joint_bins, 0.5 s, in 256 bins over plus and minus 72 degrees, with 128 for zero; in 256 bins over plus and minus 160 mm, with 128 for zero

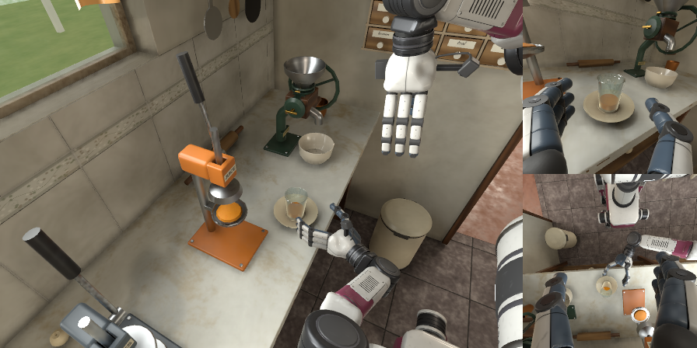R joints 169 19 57 71 -25 -115 -44, 467 -142 460, -22 1 -98, 0 100 1, 126, tips 0 -75 145, 23 74 147, 0 74 147, -23 74 147. L joints 109 6 57 112 -12 77 31, 614 -129 103, 86 -50 -8, -50 -87 0, 107, tips 0 64 145, 23 -62 147, 0 -61 147, -23 -62 146. Torso joints 128. Camera 472 409 804, 37 -62 -69, -88 -48 -5

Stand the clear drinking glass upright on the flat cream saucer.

128 128 128 128 128 128 128 255 128 128 128 128 128 128 128 128 128 128 128 128 129 128 128 129 129 128 127 217 128 128 128 128 128 128 128 128 128 128 128 128 128
